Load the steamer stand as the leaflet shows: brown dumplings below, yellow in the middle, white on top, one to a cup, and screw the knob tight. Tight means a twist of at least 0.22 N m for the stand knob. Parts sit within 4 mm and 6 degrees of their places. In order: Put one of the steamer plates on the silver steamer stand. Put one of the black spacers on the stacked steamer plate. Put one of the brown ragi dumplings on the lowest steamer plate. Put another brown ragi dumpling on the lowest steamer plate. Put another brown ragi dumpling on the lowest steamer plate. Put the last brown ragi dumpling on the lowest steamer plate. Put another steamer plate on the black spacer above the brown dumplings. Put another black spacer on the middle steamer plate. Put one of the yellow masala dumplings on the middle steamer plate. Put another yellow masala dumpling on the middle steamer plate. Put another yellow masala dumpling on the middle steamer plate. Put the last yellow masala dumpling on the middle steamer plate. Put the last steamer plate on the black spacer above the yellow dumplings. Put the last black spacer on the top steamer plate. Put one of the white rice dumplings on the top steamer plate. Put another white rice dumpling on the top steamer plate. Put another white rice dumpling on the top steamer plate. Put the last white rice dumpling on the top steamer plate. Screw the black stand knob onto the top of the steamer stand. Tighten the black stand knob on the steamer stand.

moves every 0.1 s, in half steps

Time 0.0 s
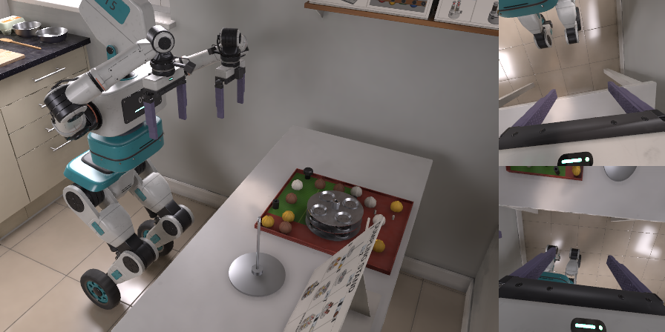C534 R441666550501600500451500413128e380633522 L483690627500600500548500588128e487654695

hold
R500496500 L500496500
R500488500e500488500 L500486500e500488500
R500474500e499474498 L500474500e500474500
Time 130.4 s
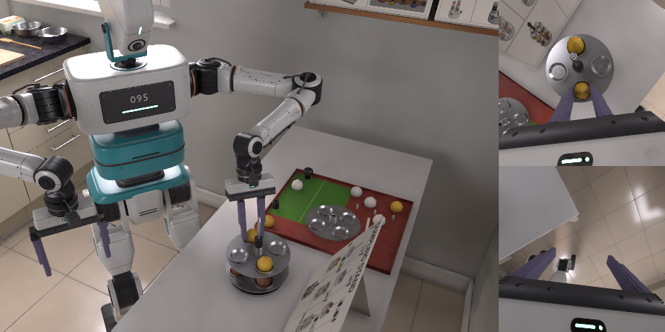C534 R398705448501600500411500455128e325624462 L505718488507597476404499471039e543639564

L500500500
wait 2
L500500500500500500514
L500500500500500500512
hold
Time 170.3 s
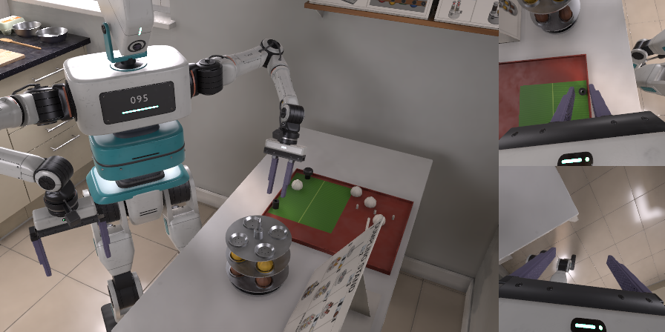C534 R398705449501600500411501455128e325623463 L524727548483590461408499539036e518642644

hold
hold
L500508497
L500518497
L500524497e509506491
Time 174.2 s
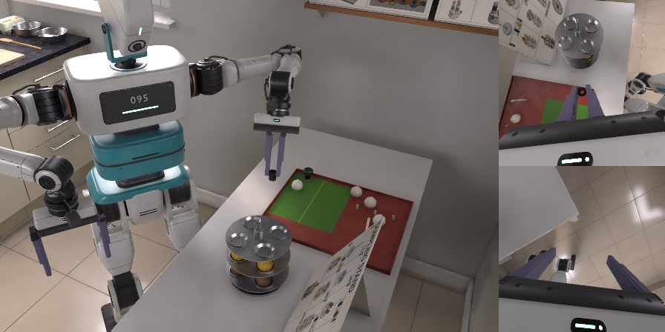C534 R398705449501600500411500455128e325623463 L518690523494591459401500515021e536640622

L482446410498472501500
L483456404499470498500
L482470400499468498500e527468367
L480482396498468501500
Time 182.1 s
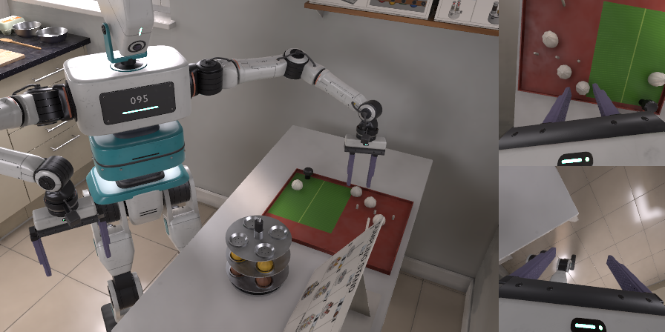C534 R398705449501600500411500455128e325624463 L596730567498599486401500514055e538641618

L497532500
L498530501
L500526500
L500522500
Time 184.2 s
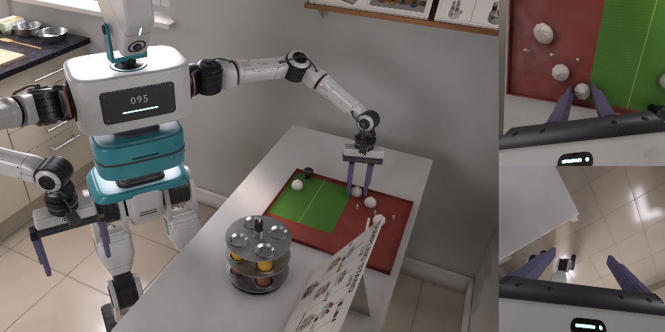C534 R398705449501600500411500455128e325624463 L596739567498599486401500514047e539642615

L500500500500500500497
hold
hold
L500500500500500500497
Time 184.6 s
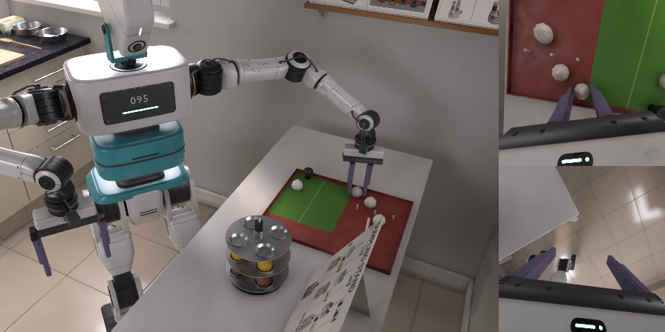C534 R398705449501600500411500455128e325624463 L595739567498599486401500514044e539642615

L500500500500500500497
hold
L500500500500500500497
hold
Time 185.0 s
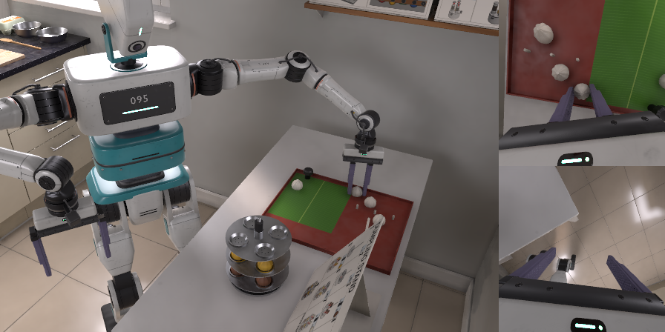C534 R398705449501600500411500455128e325624463 L595739567498599486401500514039e539642615

hold
hold
hold
hold
L500488500
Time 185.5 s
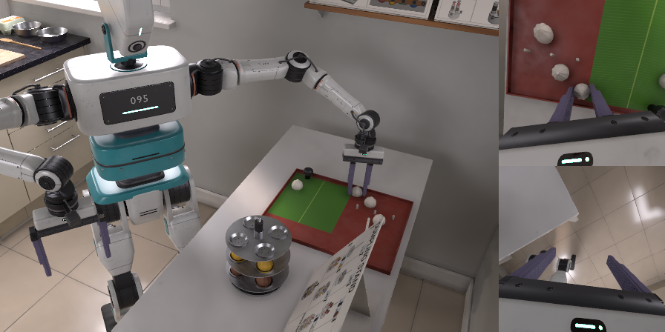C534 R398705449501600500411500455128e325624463 L595739567498599486401500514039e539642615

L500476500
L500460500
L500446500
L500438500
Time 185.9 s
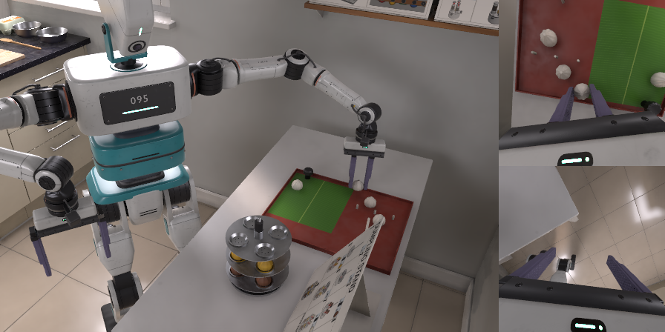C534 R398705449501600500411500455128e325624463 L596730567498599486401500514039e538641618

L499436498
L489430485
L477426472501498502500
L462438451500494500500
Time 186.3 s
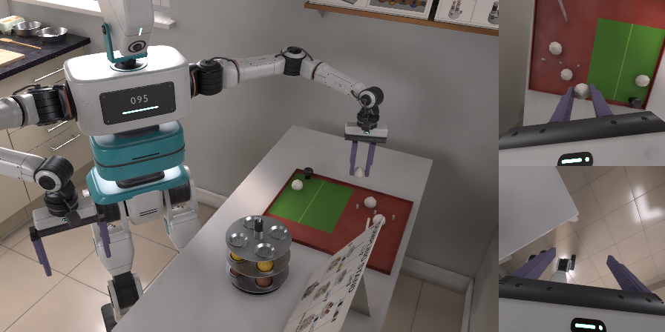C534 R398705449501600500411500455128e325624463 L593715564498599486401500513039e536640621

L448456431500492500500
L441466422501490502500
L441470419501490502500
L441472419498492501500
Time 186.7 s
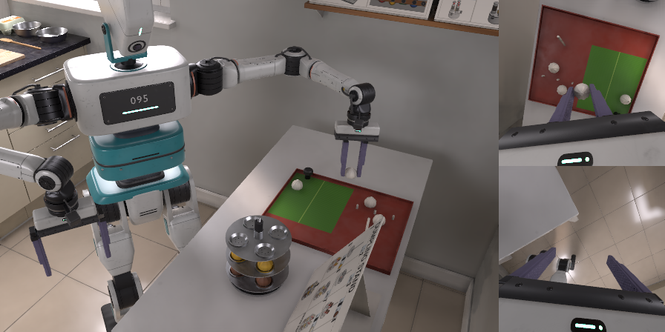C534 R398705449501600500411500455128e325624463 L581707548499599487400500506039e538639619

L440472420498492501500
L440472420498490501500
L440472417500490500500
Re498500501 L440474417500490500500e519490447
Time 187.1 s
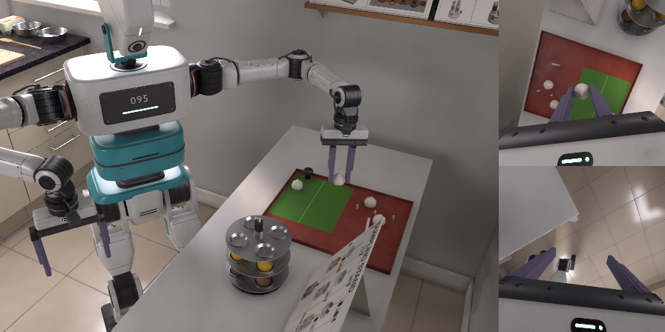C534 R398705449501600500411500455128e325624463 L568700530500599486400500499039e541639610

L440474420500492503500
L441472422498492501500
L442476423500490500500
L442474423500490500500
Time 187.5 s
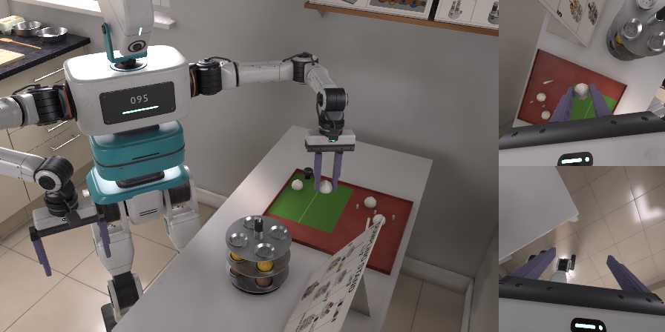C534 R398705449501600500411500455128e325624463 L557695515501599486400500493039e545637596

L440474420498492501500
L438476417498492501500e501478420
L439478416498490501500
L443480418500490500500
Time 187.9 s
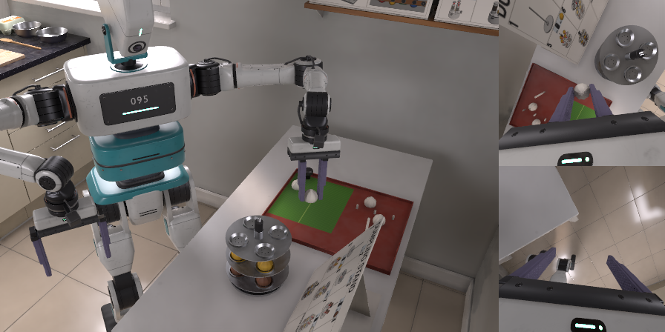C534 R398705449501600500411500455128e325624463 L542689494502599486401500485039e545633579

L444486419500492500500
L444492415498492501500
L442498413498490501500
L442500413500490500500
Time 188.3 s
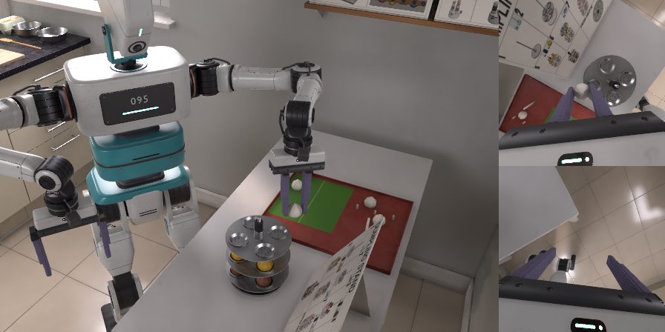C534 R398705449501600500411500455128e325624463 L531687478502599487402499479039e541630559

L443500418499492498500
L437506440497492500500
L433514465497494500500
L451526483
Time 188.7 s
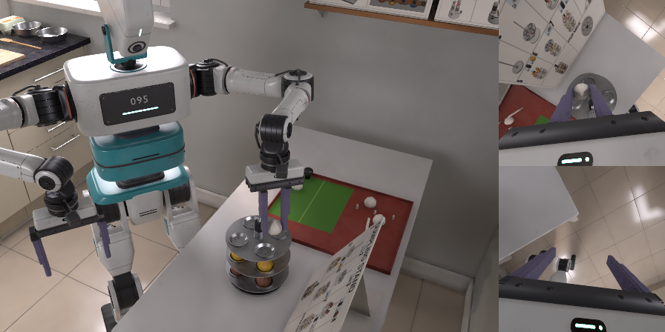C534 R398705448501600500411500455128e325624463 L516689462503599487404500472039e534630544

L474538494498498501500
L490540497
L497536500500500500500
L500532500
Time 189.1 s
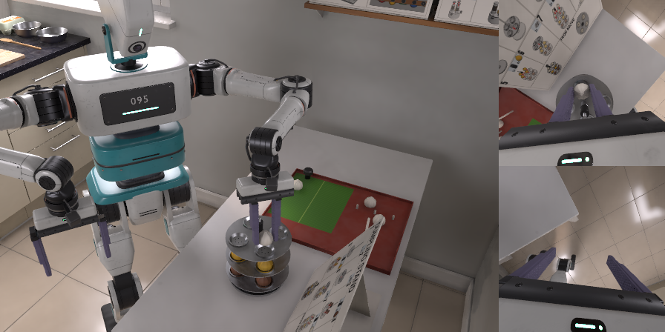C534 R398705449501600500411500455128e325624463 L512697461503599486404499471039e533633542

L500526500
L502514499
hold
L500500500
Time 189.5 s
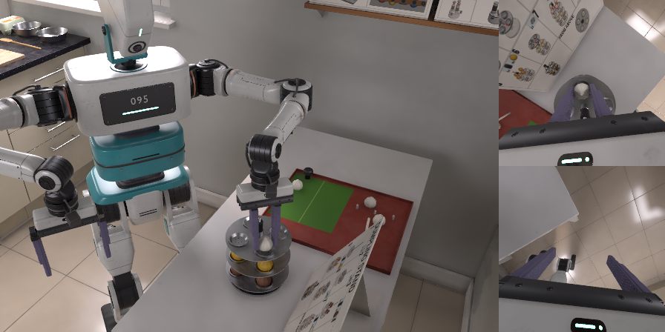C534 R398705449501600500411501455128e325624463 L512701461503599486404499471039e533635542

hold
hold
L500504500
L502508499e500496500
L502510499
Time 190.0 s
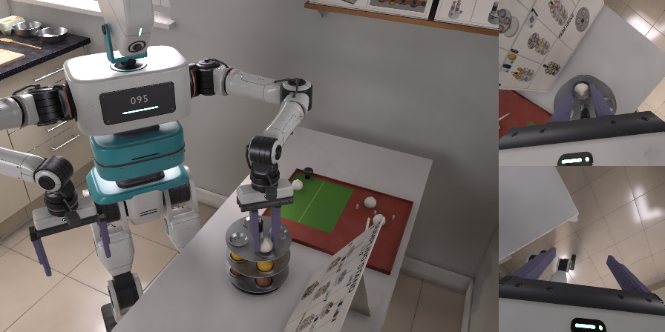C534 R398705448501600500411501455128e325624463 L512702461503599487404499471039e533635542

L500510500
L500512500
L500508500
hold
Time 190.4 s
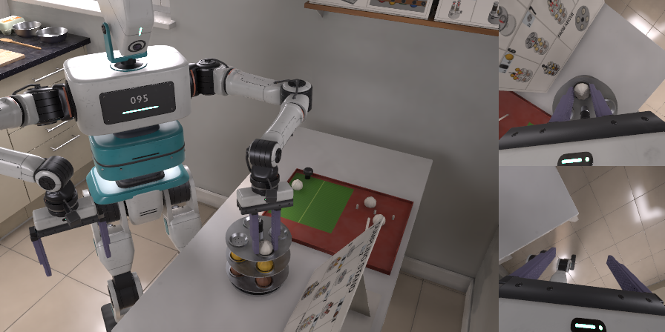C534 R398705449501600500411500455128e325624463 L512704461503599486404499471039e533635542

hold
hold
L500500500500500500512
hold
hold
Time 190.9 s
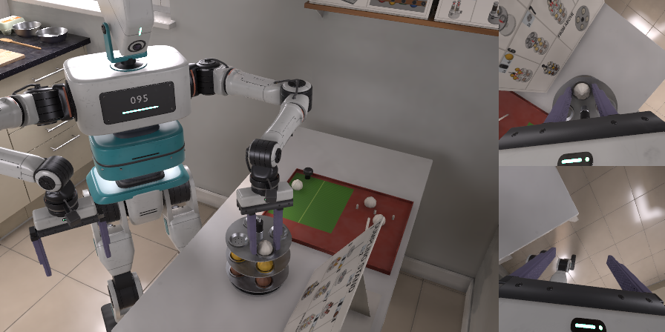C534 R398705449501600500411500455128e325624463 L512704461503599486404499471051e533635542

hold
hold
hold
L503488500
L503474500
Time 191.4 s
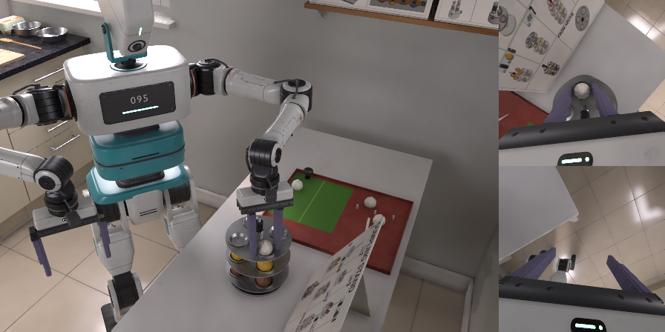C534 R398705448501600500411500455128e325624463 L512703461503599486404499471051e533635542

L502460499
L502450499500500500503
L518444502
L540446511
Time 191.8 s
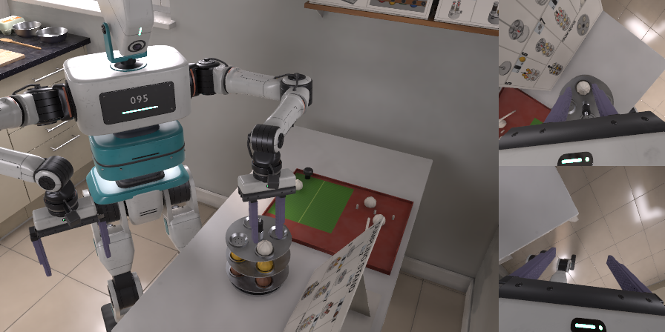C534 R398705448501600500411501455128e325624463 L514692461503599486404499471051e533631543

L561462533
L571478555500498500500
L573494571499498498500
L569504578
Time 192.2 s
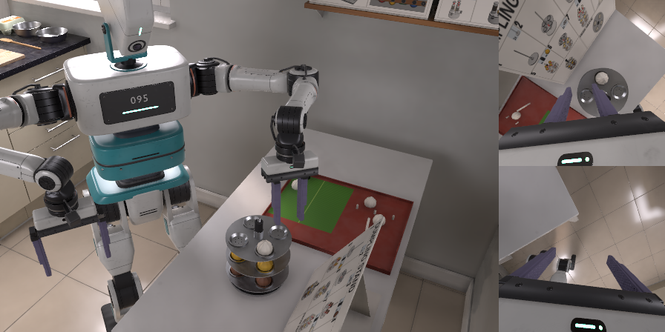C534 R398705449501600500411501455128e325624463 L529687472504599486405500470051e540630555

L567510580500498500500
L569514578500498500500
L573520573500498500500
L576524568499498498500
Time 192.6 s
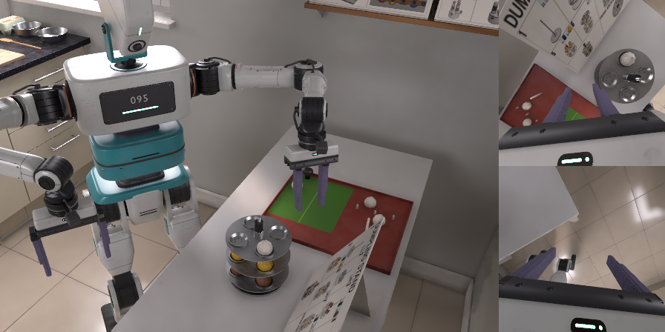C534 R398705449501600500411501455128e325624463 L544690489504599485405499469054e545633574

L582528562499498498500
L583532556498498501500
L583538554498496501500e499508550
L582540552499496498500
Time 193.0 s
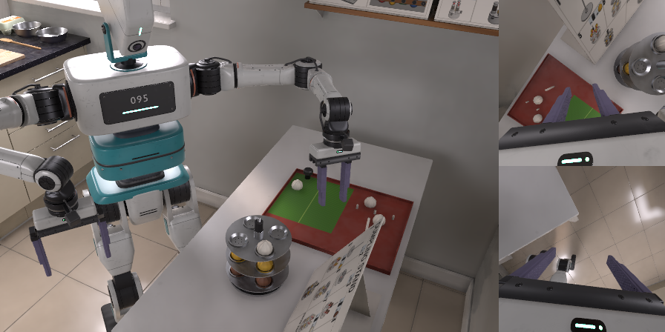C534 R398705449501600500411501455128e325624463 L560696501504598483405499468054e546636588

L583538551
L583536551499498498500
L582536549499496498500
L582536549498496497500
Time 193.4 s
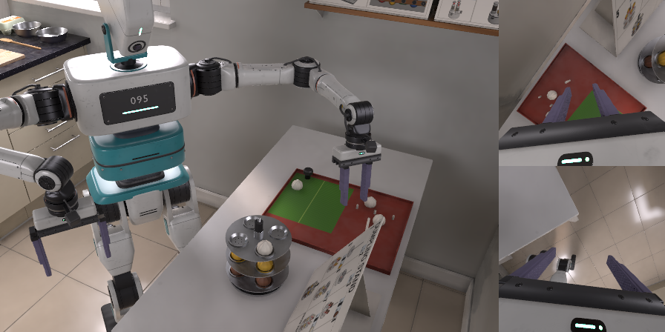C534 R398705449501600500411501455128e325624463 L580705514505598483406499465054e545639594

L583538551
L585540552499498498500
L581542550497496500500
L574544548
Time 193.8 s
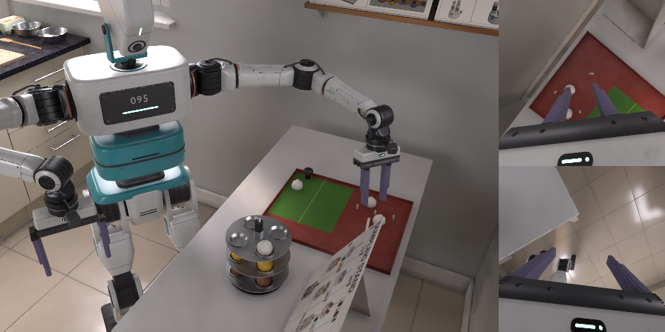C534 R398705449501600500411501455128e325624463 L599714525506598481407499464054e545641595

L553552536
L531556519500498497500
L515548507
L504532502
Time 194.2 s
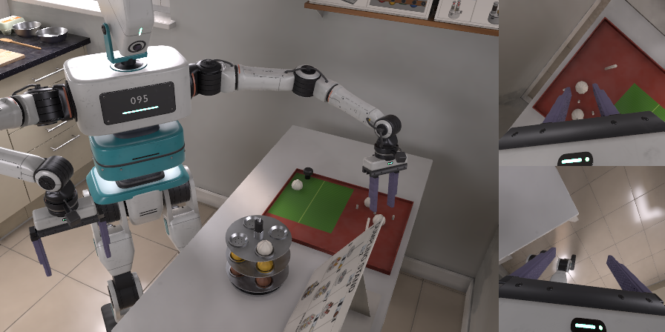C534 R398705448501600500411501455128e325624463 L607725530507598481407499463054e545645591

L500516500499500498500
hold
hold
hold
